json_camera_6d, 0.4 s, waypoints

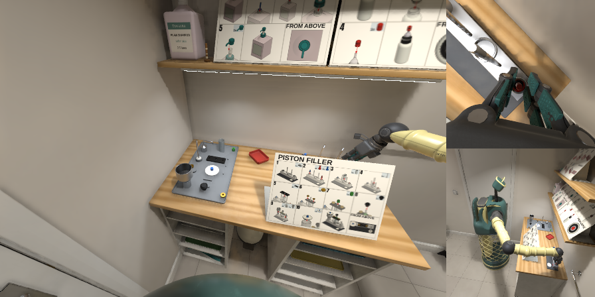R 701 58 825, -9 54 84, 97 -16 21, 24. Base. Camera 642, 0 -79 -61
{"arm": {"position": [0.701, 0.058, 0.825], "rotation": [-0.245, -0.826, 0.508, 0.965, -0.158, 0.209], "gripper": 0.024}, "base": [0.000, 0.000, 0.000]}

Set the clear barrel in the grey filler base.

{"arm": {"position": [0.701, 0.043, 0.811], "rotation": [-0.244, -0.826, 0.508, 0.965, -0.157, 0.208], "gripper": 0.024}, "base": [0.000, 0.000, 0.000]}
